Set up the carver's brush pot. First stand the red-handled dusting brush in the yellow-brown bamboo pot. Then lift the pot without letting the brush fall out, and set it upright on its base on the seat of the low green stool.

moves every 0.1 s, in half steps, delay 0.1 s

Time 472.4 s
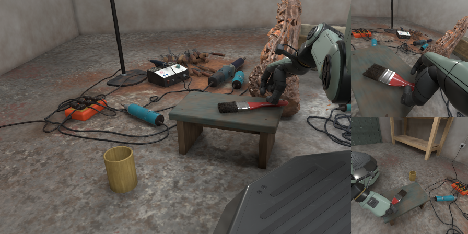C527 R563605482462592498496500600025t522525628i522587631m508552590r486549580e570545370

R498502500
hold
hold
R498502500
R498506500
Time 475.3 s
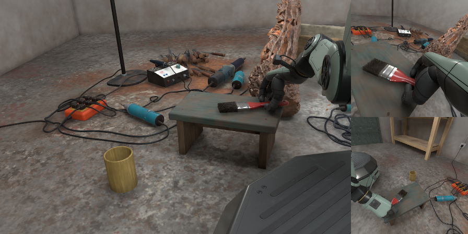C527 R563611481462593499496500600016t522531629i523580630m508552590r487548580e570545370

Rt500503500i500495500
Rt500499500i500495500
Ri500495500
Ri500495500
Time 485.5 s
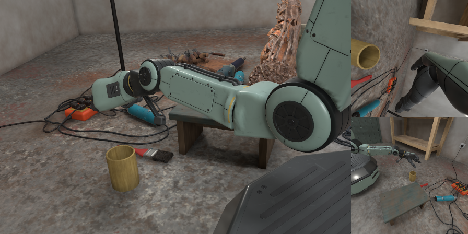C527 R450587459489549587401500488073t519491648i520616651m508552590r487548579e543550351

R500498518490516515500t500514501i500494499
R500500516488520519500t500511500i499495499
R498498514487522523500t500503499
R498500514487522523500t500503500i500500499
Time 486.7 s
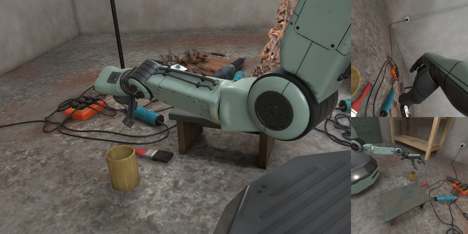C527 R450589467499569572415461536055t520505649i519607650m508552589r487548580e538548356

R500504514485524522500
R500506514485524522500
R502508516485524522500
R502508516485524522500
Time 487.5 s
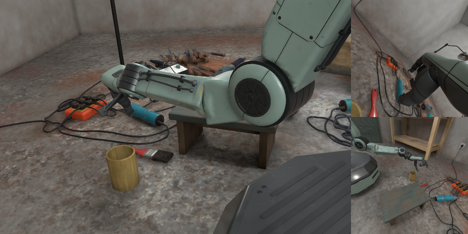C527 R451593473496583555452450572055t520505649i519607650m508552589r487548580e531544361

R502512514485524522500
R500510514485524522500
R500512514485524522500
R502512514485524522500
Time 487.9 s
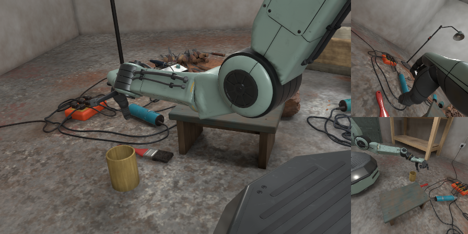C527 R451597477489588546479453586055t520505649i519607650m508552589r487548580e527542365

R505514513485524522500
R503514512485524524500
R503514510485524522500
R503516510485524522500
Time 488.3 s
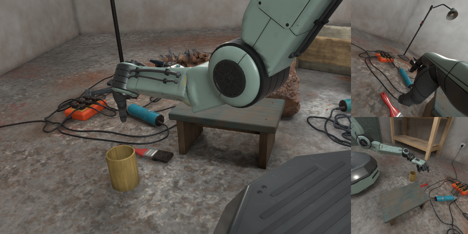C527 R451600479481590539500460592055t520505649i519607650m508552589r487548580e524539369

R501516510485524522500
R503516510485524522500
R503516510485524522500
R503518508485524522500
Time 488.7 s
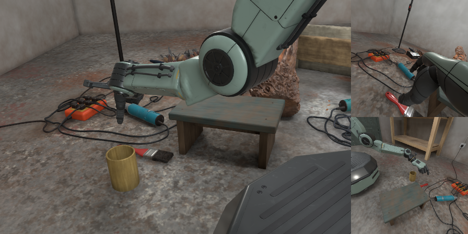C527 R451604481471590533527475593055t520505649i519607650m508552589r487548580e521536373

R501518508485524522500
R503520506485524522500
R503518506486522520500
R504520504486522520500
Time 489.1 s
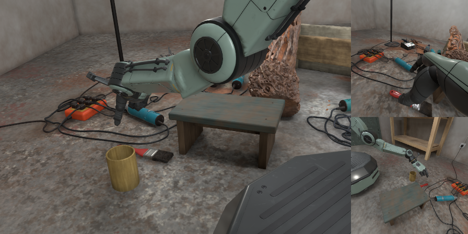C527 R452608482462587530544489589055t520505649i519607650m508552589r487548580e518532377

R502522504488518517500
R502526502491514511500
R502522502495508507500
R502518502
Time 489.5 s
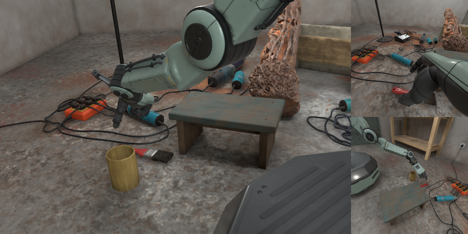C527 R452613483456585529554500584055t520505649i519607650m508552589r487548580e515528382

R500510500
hold
R500500500
hold
R500502500
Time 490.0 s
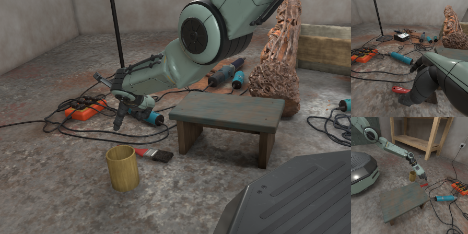C527 R452614483456585528554500584055t520505649i519607650m508552589r487548580e514527383

R500510500e498508500
R500524500e500526500
R500540500e498534504
R500550500e491528509
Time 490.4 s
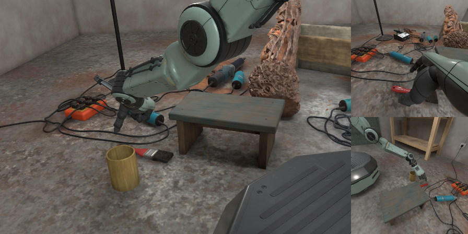C527 R452618483456585528554500584055t520505649i519607650m508552589r487548580e514531383

R498548500e491528509
R500542500e498536502
R500536500e502542498
R500528500e507550491
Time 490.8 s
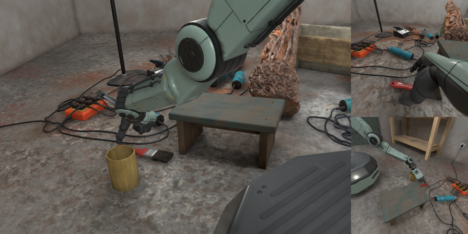C527 R452629483456585528554500584055t520505649i519607650m508552589r487548580e513538384

R500514500e509540489
Re505518495
hold
hold
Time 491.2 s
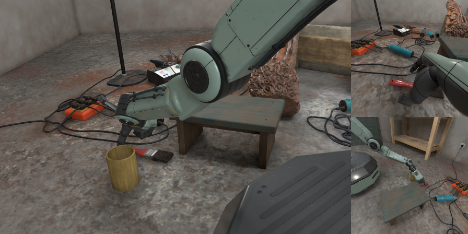C527 R452631483456585528554500584055t520505649i519607650m508552589r487548580e514544383

hold
R508508499
R518518498
R525526495
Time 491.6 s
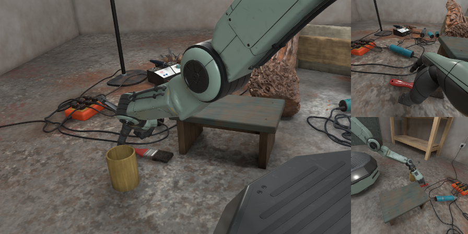C527 R453632483456585528554500584055t520505649i519607650m508552589r487548580e515544383

R527528493500498500500
R531530494
R533530494
R531526492
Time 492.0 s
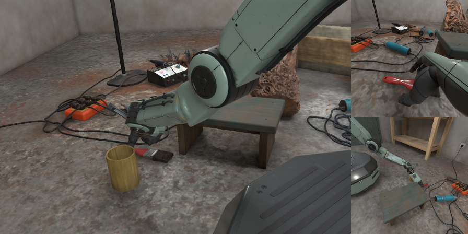C527 R459639482456585528554500584055t520505649i519607650m508552589r487548580e519547382

R527524491
R521518494
R517514494
R508506497
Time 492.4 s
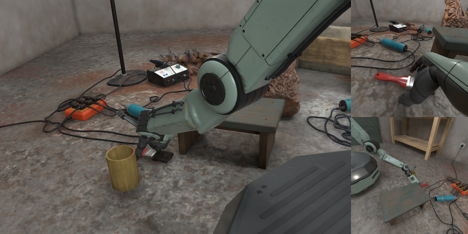C527 R465644480456585528554500584055t520505649i519607650m508552589r487548580e522550380

R502500500
hold
hold
R500502500
R504504498
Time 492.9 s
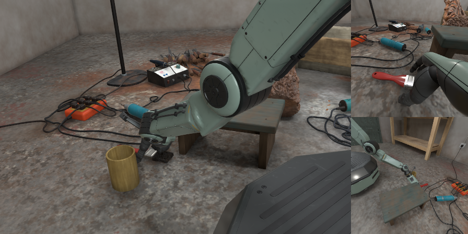C527 R465644480456585528554500584055t520505649i519607650m508552589r487548580e522550380

R506504497
R508506497
R506508497
R506510497
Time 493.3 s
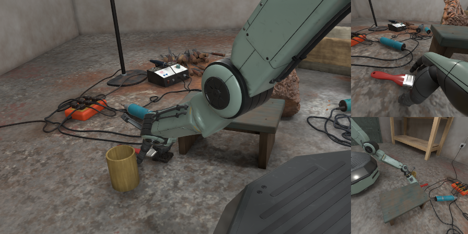C527 R467645479456585528554500584055t520505649i519607650m508552589r487548580e523551379

R504510498
R502510498
R500500498
hold
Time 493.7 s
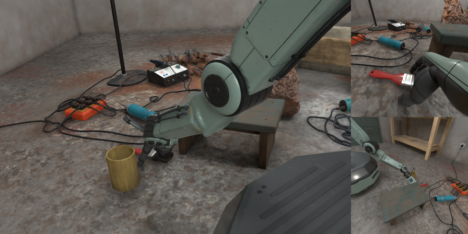C527 R467646479455585528554500584056t520504649i520607650m508552589r487548580e523550380

Rt499501500
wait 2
Rt499501500
Rt500503500i500497500
Rt500506500i500494500
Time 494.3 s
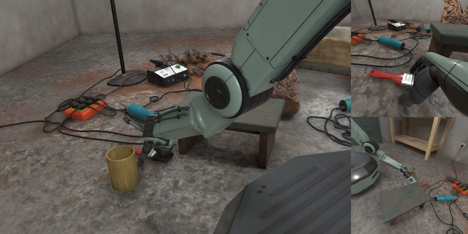C527 R467646479456585528554500584055t520505649i520607650m508552589r487548580e523550380

hold
R502500500t500506500i500494500
Rt499505500i500495500
Rt499505500i500495500
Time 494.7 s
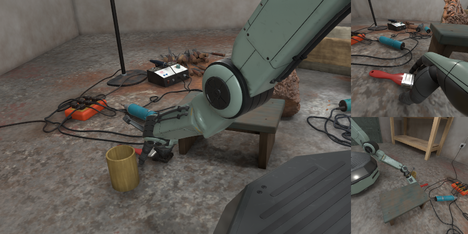C527 R468646479456585528554500584046t520511649i520600650m508552589r487548580e523551379

Rt500505500i500495500
Ri500495500
Rt500505500i500495500
Rt499505500i500495500
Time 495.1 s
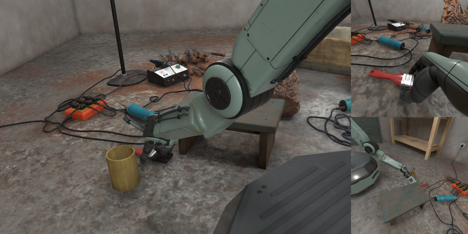C527 R468646479456585528554500584039t520515649i520595650m508552589r487548580e523551379

Ri500495500
Rt499504500i500495500
Rt499504500i500495500
Rt499504500i500495500
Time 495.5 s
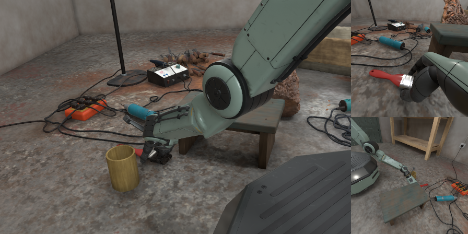C527 R467646479456585528554500584034t520518649i520590650m508552589r487548580e523551379

Rt500505500i500495500
Ri500495500
Rt499505500i500494500
Rt499502499i500496499
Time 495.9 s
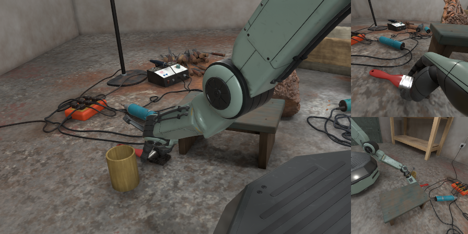C527 R468646479456585528554500584030t520520649i520588651m508552589r487548580e523551379

Rt500513498i501486497m500500498r500500497
Rt501524495i503477494m500500496r500500496
Rt501529493i504473492
Ri504474493m500500496r500500497
Rt502529493i505473492m500500496r500500497
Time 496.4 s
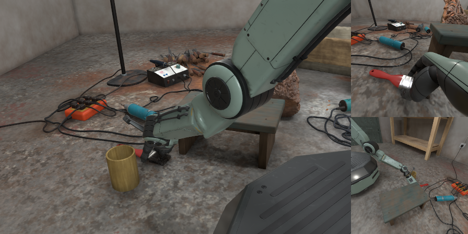C527 R467646479456585528554500584028t520522648i520585650m508552585r487549576e523551379

Rm500500496r500500497
Rm500500496r500501497
R498496500i503472492m500500496r500501497
R490486503
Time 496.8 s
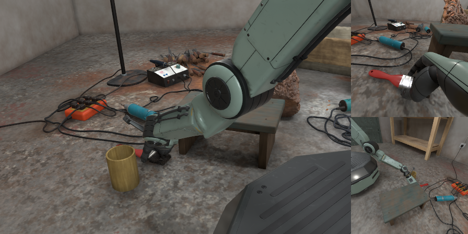C527 R468646479456585528554500584028t520522648i521586650m508552580r487549572e523551379

R477476507m500501497r500501497
R471470509
R469470508
R467470508m500501499r500501498
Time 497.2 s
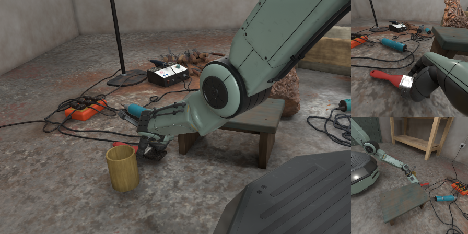C527 R462640480456585528554500584028t520522648i520586650m508553576r486550569e521549380

R467470508
R465468506
R465460506500498498500
R471452505503492492500
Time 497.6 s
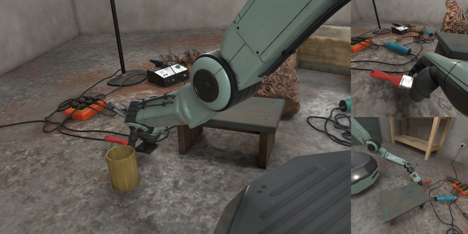C527 R455634482456585528554500584029t520522648i520586650m508554576r486551567e517547381

R478448501504486486500
R484452500504482480500
R490456501505478476500
R494458499505476474500
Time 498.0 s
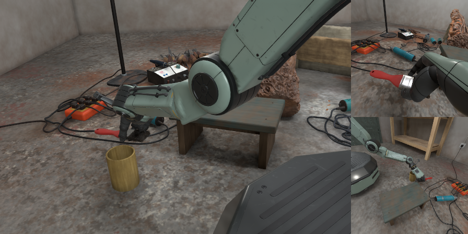C527 R451623482464590526543491590028t520522648i520586650m508554576r486551567e517548378

R494456497505474472500
R493454495505474472500
R495452493507476475500
R497450492507476475500
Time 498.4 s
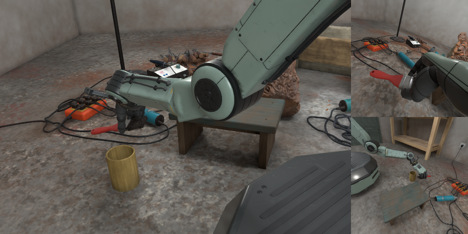C527 R450613481479595524522481596028t520522648i520586650m508554576r486551567e518550376

R497450490505476472500
R497450488505476472500
R498450486505474472500
R500450484505474474500
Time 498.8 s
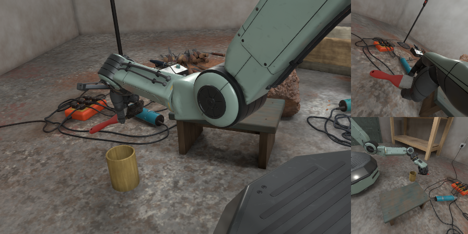C527 R450602478494597526499474597028t520522648i520585650m508554576r486551567e519552373

R500452484505476474500
R500454482505476472500
R500454480505476472500
R503456478505476472500
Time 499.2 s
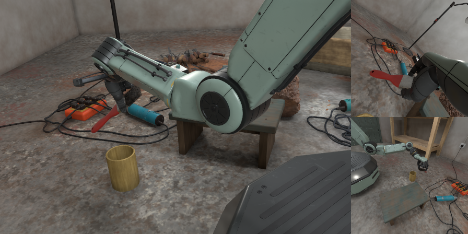C527 R451592475509595530475473593028t520522648i520585650m508554576r486551567e520554371

R503458476505474472500
R501462474505474472500
R501464472505476472500
R503468472505476472500
